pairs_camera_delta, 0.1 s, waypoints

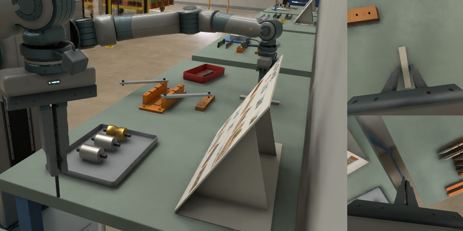R -192 83 575, -5 92 40, -83 18 -53, 4. L 334 -69 1355, -5 92 39, 35 -35 87, 38. Base. Camera 467, 5 -92 -39

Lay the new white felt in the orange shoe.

R: position x=+0 y=-1 z=+0 rotation rx=+0.0 ry=-0.2 rz=-0.1 grip=-4 | L: position x=+0 y=+0 z=+0 rotation rx=+0.1 ry=-0.5 rz=-0.1 grip=-22 | base forward=+0 left=+0 turn_left=+0.0
